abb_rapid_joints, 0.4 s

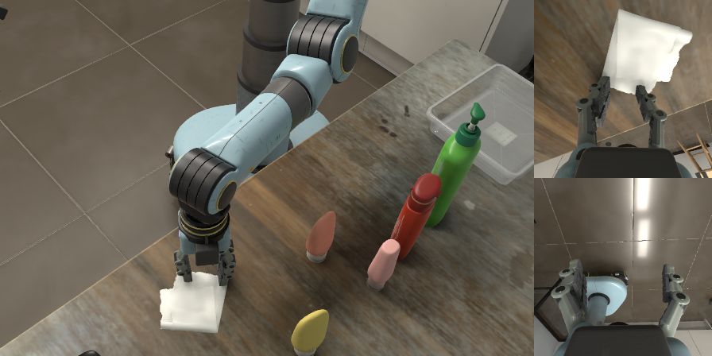R joints 53 0 32 0 -83 0, 628 -241 717, 0 0 -100, 0 -100 0, 104. L joints 47 21 50 15 -96 42, 583 442 770, -1 -1 -100, 82 -57 0, 40. Torso joints 410. Camera 876 803 1576, -48 -42 -77, -72 69 7
T_ROB_R: MoveAbsJ [53.5,0.0,32.3,0.0,-82.8,0.0], vmax, fine, tool0;
T_ROB_R: g_MoveTo 104.0;
T_ROB_L: MoveAbsJ [46.7,20.9,49.6,15.5,-95.7,42.2], vmax, fine, tool0;
T_ROB_L: g_MoveTo 40.2;
Set_torso [410.2];

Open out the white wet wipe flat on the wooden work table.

T_ROB_R: MoveAbsJ [53.6,-0.1,32.1,-0.1,-82.7,0.1], vmax, fine, tool0;
T_ROB_L: MoveAbsJ [43.7,22.8,53.2,17.2,-97.4,12.2], vmax, fine, tool0;
